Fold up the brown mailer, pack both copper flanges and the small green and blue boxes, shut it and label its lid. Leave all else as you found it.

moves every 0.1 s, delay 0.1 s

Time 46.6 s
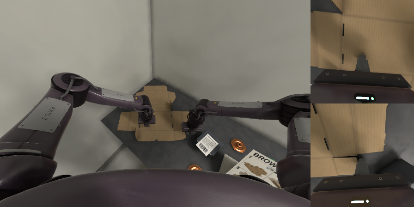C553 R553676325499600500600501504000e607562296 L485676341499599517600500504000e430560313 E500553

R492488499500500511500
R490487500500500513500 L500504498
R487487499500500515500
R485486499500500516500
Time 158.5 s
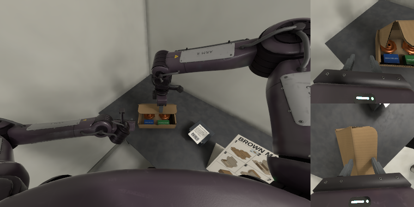C553 R507625344500600500502500400056e568527313 L453646337488573567599514502045e383575275 E500553

L491500524491500496500e502505500
L493502533489499493500
L495505545487499491500
L502506550486500489500
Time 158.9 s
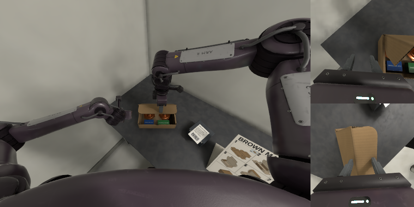C553 R506625344500600499502499400056e568527313 L449648352496584553600504501045e385576278 E500553

L513505549487501488500
L526506545489503488500
L536508541490504489500
L542510537491504489500
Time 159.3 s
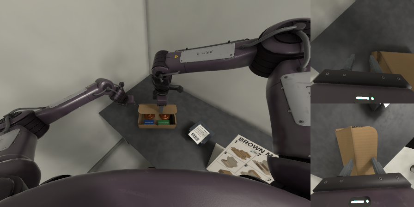C553 R507625344500600499502499400056e568527313 L458651373514592537599486498045e399579292 E500553

L546511532492504490500
L548511524494504491500
L548511515495503492500
L548512506496502493500
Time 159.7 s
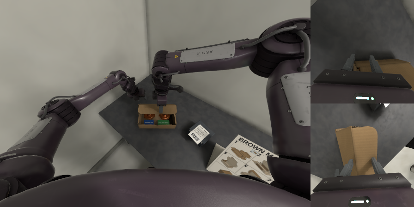C553 R506625344500600499502499400056e568527312 L478657384530592525595471495045e419580304 E500553

L549513498497502494500
L549515494497501495500
L547516493497501496500
L531510495499501497500
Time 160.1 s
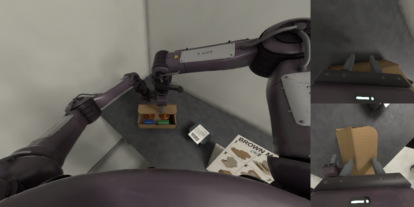C553 R506625344500600499502499400056e568527312 L500664384538591519592462494045e438582307 E500553

L511502497500500499500
hold
L498499498
L499499497
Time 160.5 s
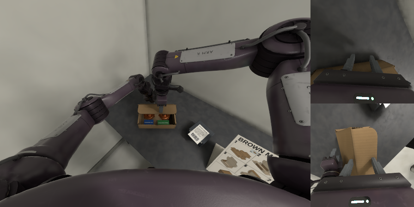C553 R507625344500600499502499400056e568527312 L502665384539590519592462494045e440582307 E500553

L501498491
L502496483500501500500
R500507500 L502496483
R501517502 L501498489
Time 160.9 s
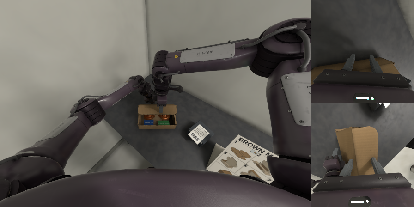C553 R506626344500600499502499400056e567528313 L503663379539590519592462494045e435584306 E500553

R501521505502501500500
R501520507505501500500 L501500498
R501520506508500500500
R500520503511500500500
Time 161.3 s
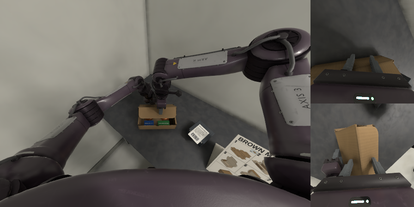C553 R506635346500600505502505400056e567532314 L503664378539590518592462494045e434584306 E500553

R501519499514500500500
R501519497516500500500e500505501
R501518495517501500500
R501516495517501500500
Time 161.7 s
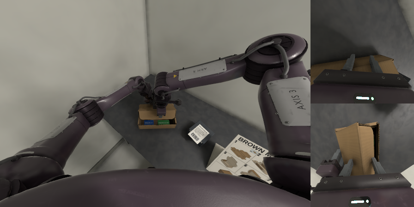C553 R507642345499597526501526403057e567534315 L503663378539590519592462494045e434584306 E500553

R501515494516500500500
R501515495515500500500
R502515496514500499497
R502515496513500499509
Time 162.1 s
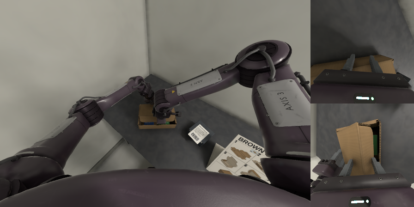C553 R507649342499588547502547412056e564539316 L503663378539590519592462494045e434584306 E500553

R502511494503501500500
R502506492490501500500e503501500
R501504490483500500500e507497499
R501504491482500500500
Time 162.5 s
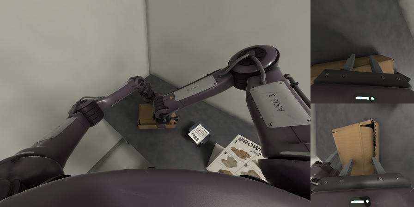C553 R507652340500592540502540408056e564540316 L503664378539590518592462494045e434584306 E500553

R500505490481500500500
R500505490481500500500
R499506490482500501500
R499508491484500501500
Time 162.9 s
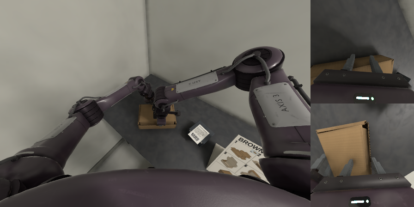C553 R507655336500599513502513401056e566542316 L503664378539590518592462494045e434584306 E500553

R500508494488500500500
R500508497492500500500
R500505498496500500500
hold
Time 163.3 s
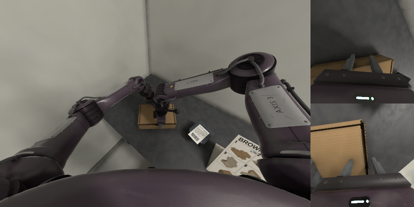C553 R507658335500600500502500400056e565545316 L503664378539590518592462494045e434584306 E500553

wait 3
L500498498
L500497497
hold
hold
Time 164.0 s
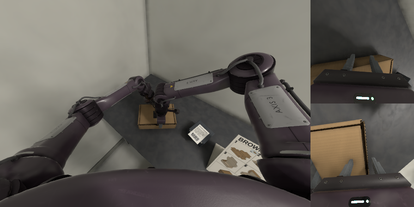C553 R507658335500600500502500400056e565545316 L503663378539590519592462494045e433584305 E500553

hold
R502480501500496499478e499486499 L489477501
R506463505501491499500e505471496 L478457501500500500487
R513468510503482498500 L471454493500499498500
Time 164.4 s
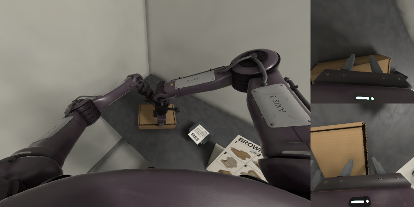C553 R508650336500600501508501400055e566539315 L499654378539590519592462494045e427581305 E500553

R521483512503473496500 L472464480500499496500
R525490515504469495500 L477474465500498493500
R526493516505468496500e509490496 L483483452499497489500
R527494515504468496500e515497496 L486490444499496487500
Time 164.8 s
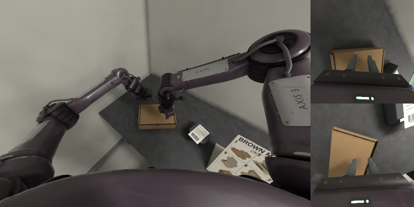C553 R519645343505600508551505414034e571531313 L489642365547586521588452497032e407584295 E500553

R527494515504468496500e520501495 L488493442499496487500
R526494516505467496500e524504494 L489493441499496487500
R526494517505467496500e527507493 L492492442500497487500
R526494517504468495500e529513492 L501494447500497487500
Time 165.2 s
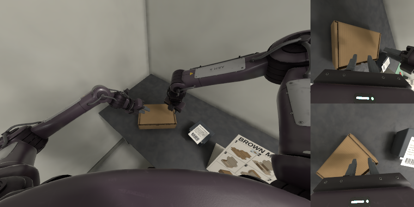C553 R530642351504598517587505450034e582532311 L484639340561575524577436502032e387586272 E500553

R526494517505468495500e531516490 L512497454499496486500
R527494517505468496500e528509488 L522499461499496485500
R525494516504470496500e523504488 L530502467500496485500
R515496509503481498500e513504493 L540506472500496485500
